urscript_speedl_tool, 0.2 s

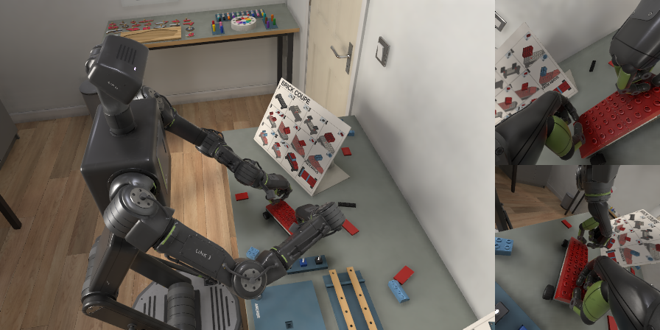R 134 1005 764, -1 100 3, -36 -4 93, 0, tips 18 37 106, 18 57 108, 6 43 74, -10 40 66, -22 39 60. L 65 1003 895, 6 100 1, -84 6 -54, 0, tips 18 -37 106, 18 -57 108, 6 -44 75, -10 -40 66, -21 -39 60. Base. Camera 1061, -3 68 74, 100 5 0

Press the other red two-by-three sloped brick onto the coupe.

speedl(in_tool([-0.002, 0.001, -0.002, 0.00, 0.00, 0.00]), a=5) # right
rq_move(246) # right
set_thumb([-0.005, -0.004, 0.004]) # right
set_index([0.000, 0.000, 0.000]) # right
set_middle([0.000, 0.000, 0.000]) # right
set_ring([0.000, 0.000, 0.000]) # right
set_little([0.000, 0.000, 0.000]) # right
speedl(in_tool([-0.008, 0.002, 0.019, 0.00, 0.00, 0.00]), a=5) # left
rq_move(254) # left
set_thumb([0.000, 0.000, 0.000]) # left
set_index([0.000, 0.000, 0.000]) # left
set_middle([0.000, 0.000, 0.000]) # left
set_ring([0.000, 0.000, 0.000]) # left
set_little([0.000, 0.000, 0.000]) # left
set_base([0.000, 0.000, 0.00])
